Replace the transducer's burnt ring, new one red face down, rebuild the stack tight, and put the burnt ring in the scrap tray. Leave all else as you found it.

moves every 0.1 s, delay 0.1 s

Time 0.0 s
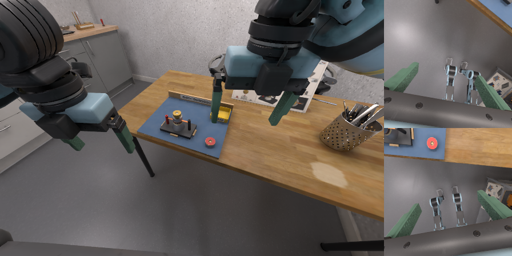C546 R526546301500600500600500495110e594526288 L450561293500600500600500495110e379533280

hold
B502502498
B506506494
B512511488
B518517483
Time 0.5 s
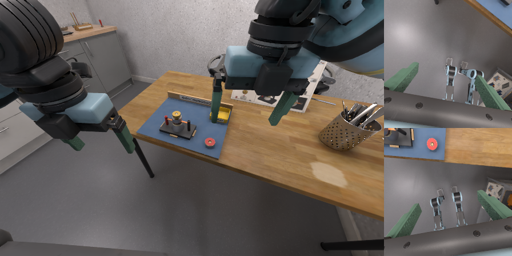C546 R526546301500600500600500494110e593526288 L450561294500600500600500494110e379533280

B524523478
B528527473
B532530469
B535532466
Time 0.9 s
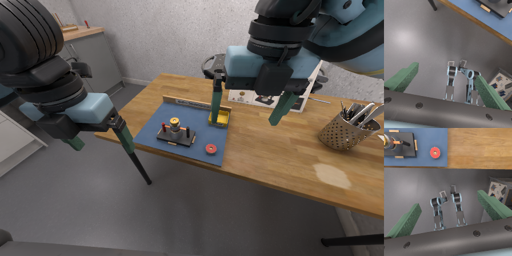C547 R526549299500600500600500493110e594529285 L450563293500600500600500493110e379535277

B536534465
B537534464
B537534465
B535533466
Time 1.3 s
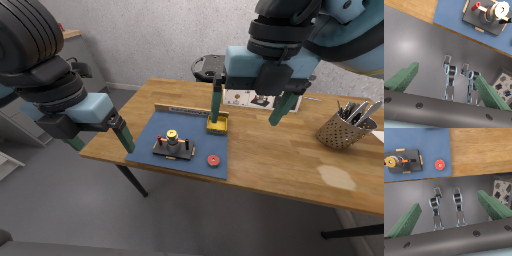C546 R526547301500600500600500493110e595527287 L450562296500600500600500493110e380534280

B532530469
B528526473
B524522477
B519518481
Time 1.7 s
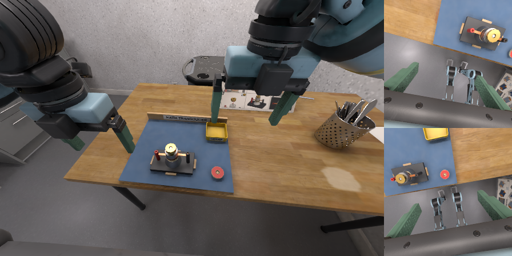C546 R526547301500600500600500493110e594526286 L450561295500600500600500493110e379533280

B513513486
B507507493
hold
hold
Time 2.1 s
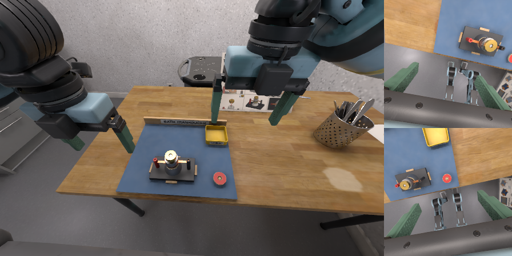C547 R522543299500600500600500494110e590523285 L446558292500600500600500494110e375530279

hold
hold
hold
R503505499500499500500 L504502502500503500500
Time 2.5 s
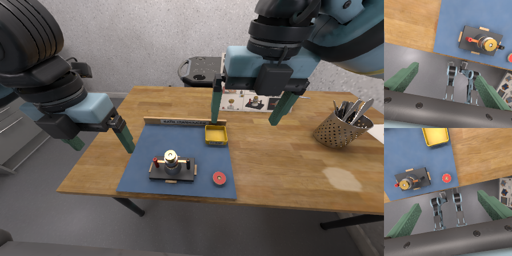C546 R528545300500600500600500494110e596525287 L452560293500600500600500494110e381532279

R506510497500498500493e510500495 L508504503500507500493e504496505
R509516496500498500500e516498492 L513506505500510500500e509492506
R511520495500497500493e519498490 L516506507500513500494e511492508
R513523494500496500500e522497488 L518508509500515500500e515496510
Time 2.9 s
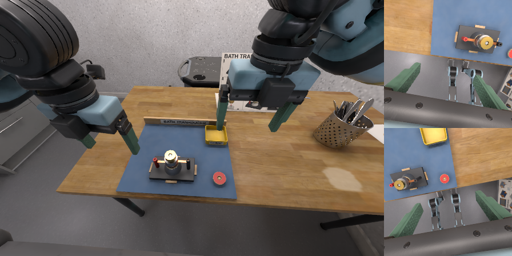C546 R531551299500600500600500497098e600525285 L457562294500600500599500483099e383530281

R514524494500496500495e522495486 L518509509500516500495
R514524493500496500500e521493485 L518509509500516500500
R513524493500496500495e518497487 L519509509500517500495
R513523494500496500500 L519509508500517500500e516500511
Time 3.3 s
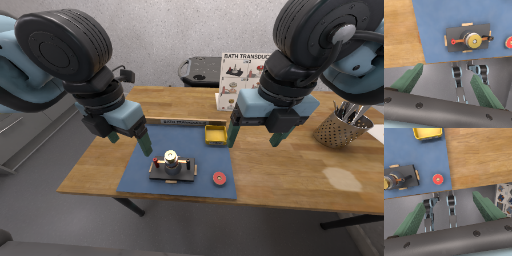C546 R537561296500600500600500504088e609524279 L464566299500600500591500460089e390530286

R514524494500496500495 L519509509500516500495e515495509
R514525494500496501500 L519509509501516499500e515498509
R514525494500496500494 L520509509501516499495e517501510
R514524493500496500500 L519510509500516500500
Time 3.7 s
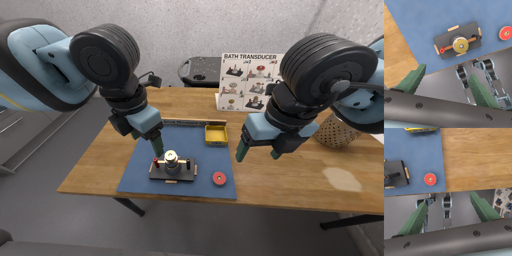C546 R543572293500600500600500510077e616528275 L473571302500600500578500438079e397530291

R514524493500496500495 L519509509500516500495
R514524493500496500500 L519509508500516500500
R513524494499496500496 L517510508500516500495
R512521495500496500500 L513512507500514500500
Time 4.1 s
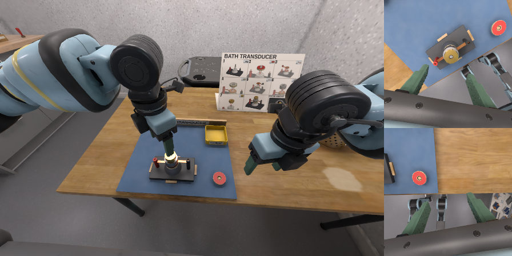C546 R549583290500600500599500516068e622535271 L481574306500600499561500421069e405532295

R511518495500497500500 L510515505500512500500
R508513496500498500500 L505515502501509499500
R505510497 L502514500500507499500
R503505499500499500500 L500509500
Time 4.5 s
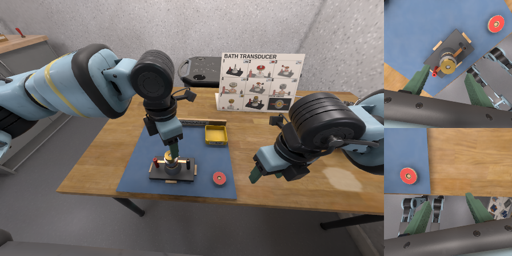C546 R547587287500600500598500519068e620537264 L479578307500600500546500411069e403533297

L500503500500501500497
R500500500
hold
hold
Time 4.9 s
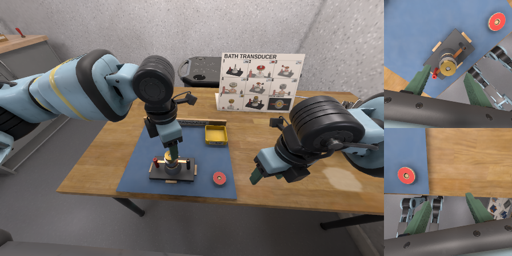C546 R554591288500600500598500521068e627540265 L485582308500600499545499411066e409537297

hold
L500504500
L499509499500500500492
L499515499
L499518499500500500490
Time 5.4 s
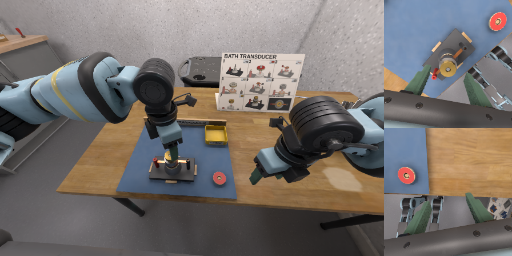C546 R554591288500600500598500521068e627540266 L484584308500600499545499411063e409538297

L499518499
L499516499e497505499
L499513498
L499509499
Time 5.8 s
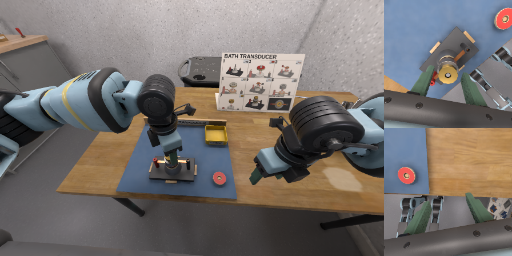C546 R547588287500600500598500520068e621538264 L478589307500600499544499410053e402540297

hold
L500501500500500500497
hold
hold
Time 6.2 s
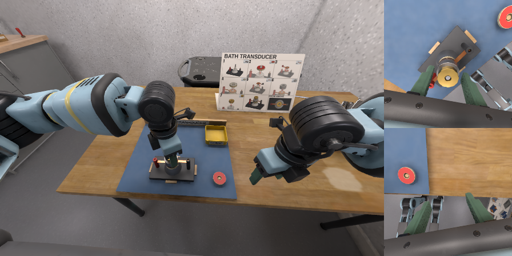C546 R554591288500600500598500521068e627540266 L484594307500600499545499411050e407543297

hold
hold
L500500500500500500460
L500500500500500500460
L500500500500500500463
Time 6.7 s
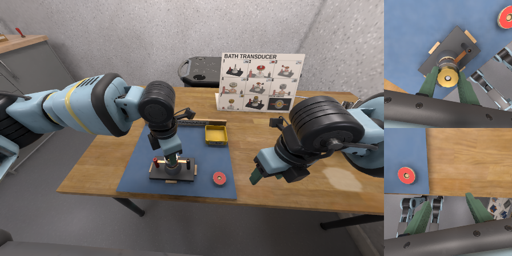C546 R554591288500600500598500521068e627540266 L484594307500600500545499411037e407543297

hold
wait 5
L500500500500495500500
L500500500500487500500
L500500500500481500500
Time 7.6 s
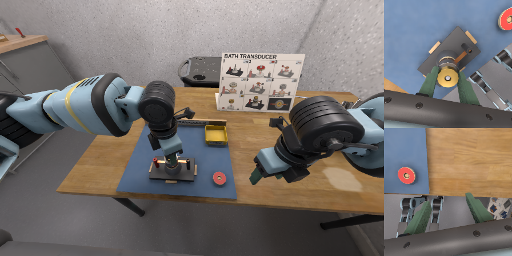C546 R554591288500600500598500521068e627540266 L484594307500600500549499413036e407543297

L500500500500479500500
L500500500500479500500
L500500500500479500500
L500500500500480500500
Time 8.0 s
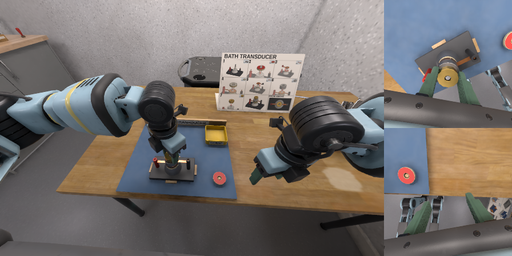C546 R554591288500600500598500521068e627540266 L484594307500600500574499432036e407543297

L500500500500480500500
L500500499500479500500
L500500499500479500500
L500500500500480500500
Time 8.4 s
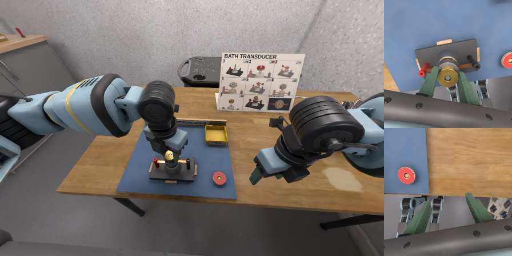C546 R547588287500600500598500520068e621538264 L478591306501600500591499458036e401542297

L500500500500480500500
L500500500500480500500
L500500500500481500500
L500500500500488500500
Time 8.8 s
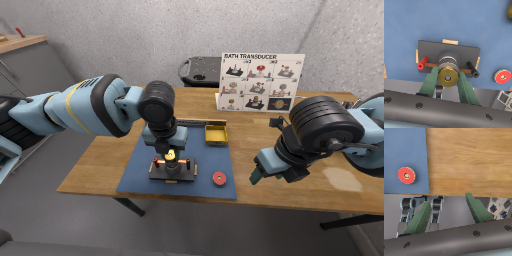C546 R554591288500600500598500521068e627540266 L484594307501600500600499491036e407545297

hold
hold
L500500500500497500500
L500500500500481500500
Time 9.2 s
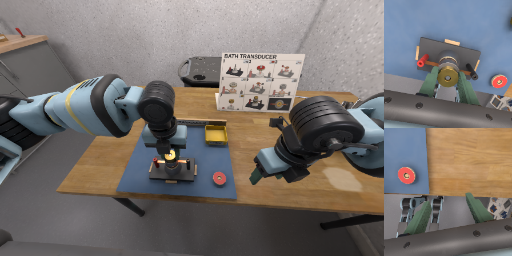C546 R554591288500600500598500521068e627540266 L484594307501600500600499495036e407545297

L500500500500464500500
L500500500500456500500
L500500500500454500500
L500500500500453500500
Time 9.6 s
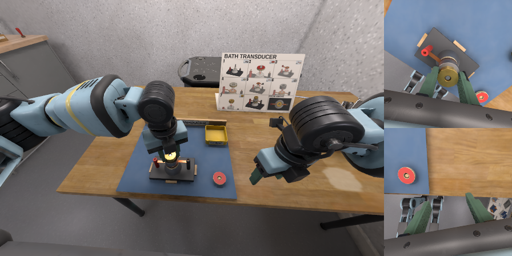C546 R554591288500600500598500521068e627540266 L484594307500600500588499547036e407546297

L500500499500457500500
L500500500500473500500
hold
hold
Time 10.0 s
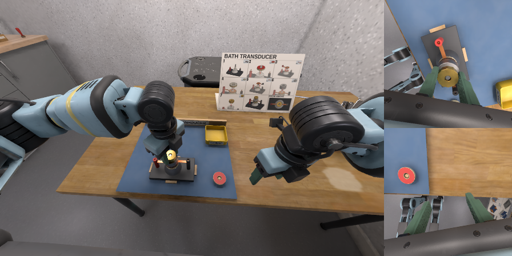C546 R547588287500600500598500520068e621538264 L478591306500600501556499583036e402544297

hold
L500499500
L500498500
hold
hold
L500500500500500500519
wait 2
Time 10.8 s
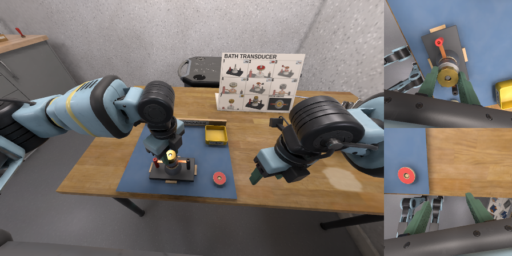C546 R547588287500600500598500520068e621538264 L478591306500600501556499583045e402544297

hold
hold
hold
L500500500500511500500
L500500500500531500500
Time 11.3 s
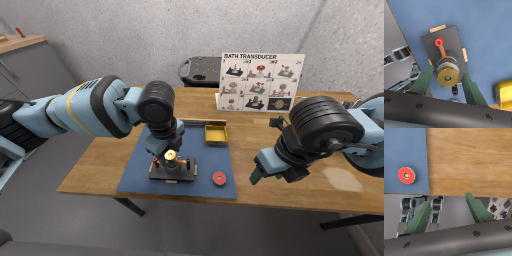C546 R554591288500600500598500521068e627540266 L484594307500600501557499583055e407547296

L500500499500545500500
L500500499500549500500
L500500500500549500500
L501500500500550500500
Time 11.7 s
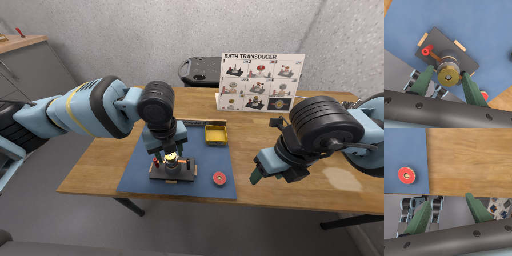C546 R554591288500600500598500521068e627540266 L484594307501600500595499531055e407547296

L501500500500550500500
L500500500500550500500
L500500501500549500500
L500500501500549500500
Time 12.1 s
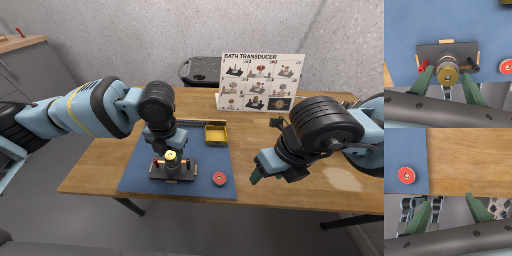C546 R554591288500600500598500521068e627540266 L484594307501600500591499458055e408548296

L500500500500550500500
L500500499500550500500
L500500499500550500500
L500500500500549500500
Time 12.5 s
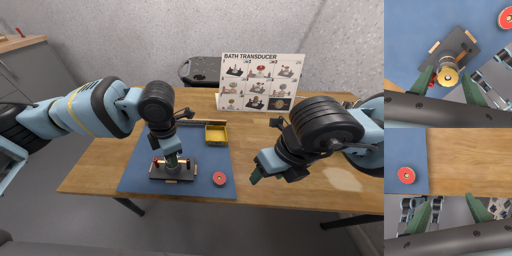C546 R554591288500600500598500521068e627540266 L484594307500600499538499407055e408549296

L500500500500549500500
L500500500500550500500
L500500500500549500500
L500500500500534500500
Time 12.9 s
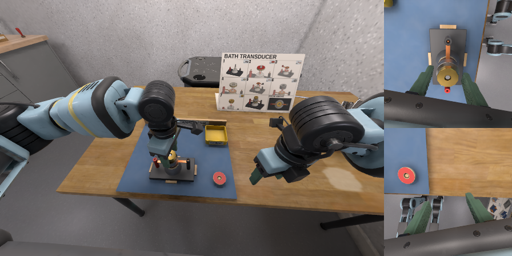C546 R554591288500600500598500521068e627540266 L484594307500600499465499406055e408549296

L500500500500515500500
hold
hold
hold
L500500500500500500460
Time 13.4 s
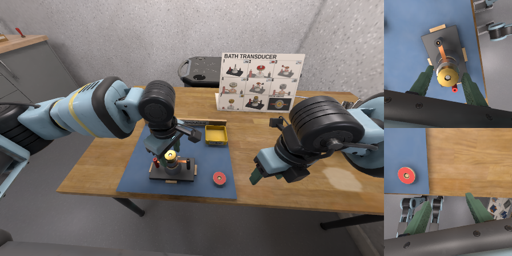C546 R554591288500600500598500521068e627540266 L484594307500600499445499416055e408549297

L500500500500500500460
L500500500500500500460
L500500500500500500490
L500500500500500500490
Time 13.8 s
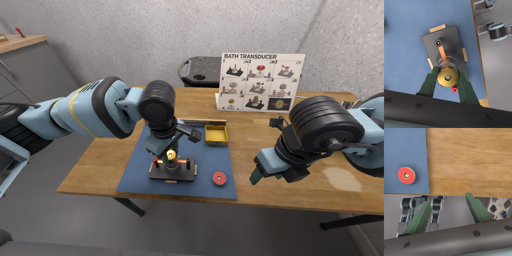C546 R554591288500600500598500521068e627540266 L484594307500600499445499416036e408549297

L500500500500500500490
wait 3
L500500500500493500500
L500500500500474500500
L500500500500456500500
L500500500500449500500
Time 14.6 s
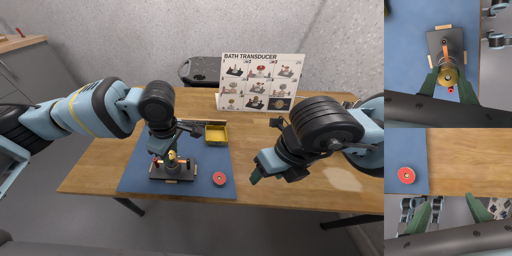C546 R554591288500600500598500521068e627540266 L484593307500600499469499405036e408550296

L500500500500448500500
L500500500500448500500
L500500500500448500500
L500500500500448500500
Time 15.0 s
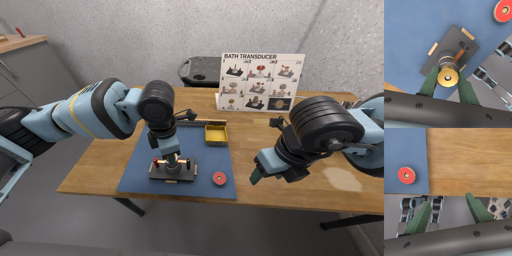C546 R554591288500600500598500521068e627540266 L484593307501600499545499410036e408551296

L500500500500448500500
L500500500500447500500
L500500500500447500500
L500500500500448500500
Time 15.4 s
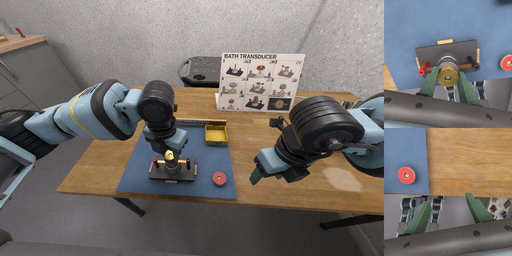C546 R554591288500600500598500521068e627540266 L484593307501600500595499468036e408553296

L500500500500448500500
L500500500500447500500
L500500500500448500500
L500500500500448500500
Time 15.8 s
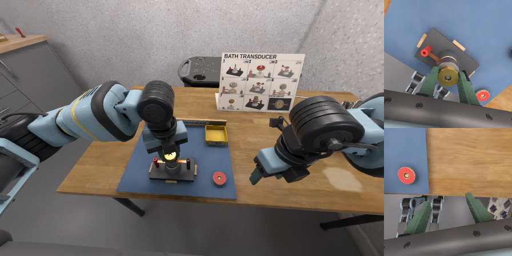C546 R547588287500600500598500520068e621538264 L478591306501600501590499544036e403553296

L500500500500454500500
L500500500499473500500
hold
hold
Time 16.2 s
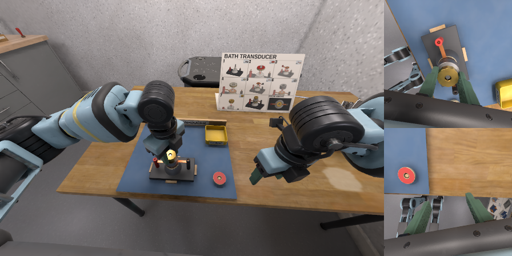C546 R554591288500600500598500521068e627540266 L484593307500600501555499584036e410558296

L500499500500500500500
L500498500e499493501
Le498492501
hold
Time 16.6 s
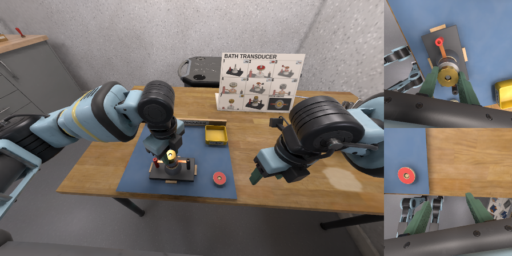C546 R547588287500600500598500520068e621538264 L478591306500600501555499583036e403554296

hold
L500500500500500500519
hold
hold
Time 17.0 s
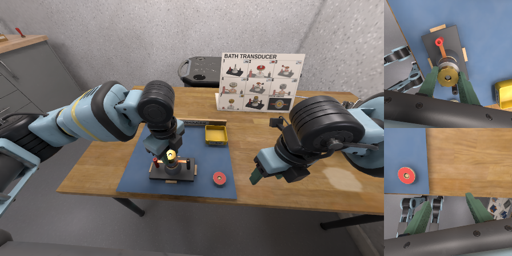C546 R547588287500600500598500520068e621538264 L478591306500600501555499583045e403553296

hold
hold
hold
L500500500500505500500
L500500500500523500500
